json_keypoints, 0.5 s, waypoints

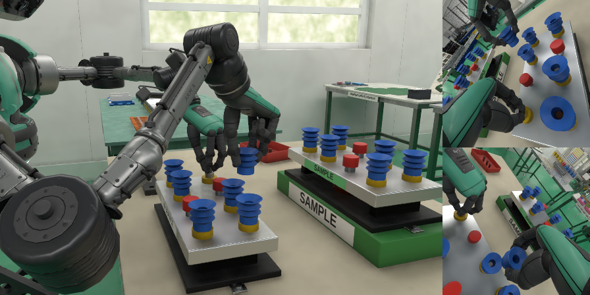R 500 -205 176, -1 0 -100, 87 49 -1, 30, tips 15 22 124, 23 67 125, 6 68 125, -10 43 56, -22 42 51. L 481 -32 108, 7 -4 -100, -52 85 -7, 2, tips 15 -37 125, 24 -51 125, 6 -57 126, -10 -42 58, -22 -41 53. Base. Camera 244 -836 373, 31 92 -26, 95 -32 0
{"right": {"points": [500.9, -205.1, 295.7, 477.9, -217.6, 175.9, 521.9, -193.1, 175.5], "thumb": [15.3, 22.4, 124.2], "index": [23.0, 67.4, 125.2], "middle": [5.6, 68.2, 125.1], "ring": [-10.3, 42.8, 55.9], "little": [-21.9, 41.6, 50.7]}, "left": {"points": [471.8, -27.2, 227.8, 474.9, -22.5, 107.5, 486.2, -41.0, 109.0], "thumb": [15.0, -37.3, 124.7], "index": [23.8, -50.8, 125.3], "middle": [6.0, -57.3, 125.9], "ring": [-10.1, -42.1, 58.4], "little": [-22.0, -41.2, 53.2]}, "base": [0.0, 0.0, 0.000]}

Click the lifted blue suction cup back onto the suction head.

{"right": {"points": [500.8, -205.1, 295.7, 484.3, -214.0, 175.8, 515.4, -196.7, 175.6], "thumb": [19.3, 58.6, 111.1], "index": [20.5, 45.1, 116.4], "middle": [5.2, 50.4, 117.6], "ring": [-10.4, 43.1, 55.9], "little": [-21.2, 40.8, 51.1]}, "left": {"points": [472.3, -27.1, 238.9, 474.2, -20.5, 118.4, 487.9, -43.0, 120.3], "thumb": [15.1, -34.3, 124.7], "index": [24.1, -53.9, 125.5], "middle": [6.0, -60.2, 126.1], "ring": [-10.2, -42.1, 58.9], "little": [-21.7, -41.2, 53.2]}}
